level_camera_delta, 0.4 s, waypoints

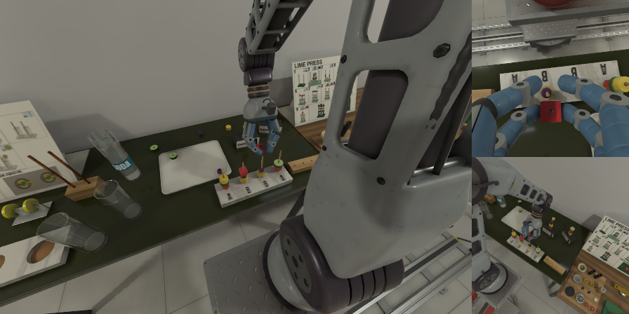R 82 348 347, 13 89 -45, -96 0 -27, 16, tips 18 -16 147, 18 16 147, -18 17 147, -18 -17 147. Base. Head -21 48. Camera 519, 0 75 66, 100 0 0

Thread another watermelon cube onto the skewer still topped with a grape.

R502500500500500500501t500500500i500500500m500489496r500512496 B500500500
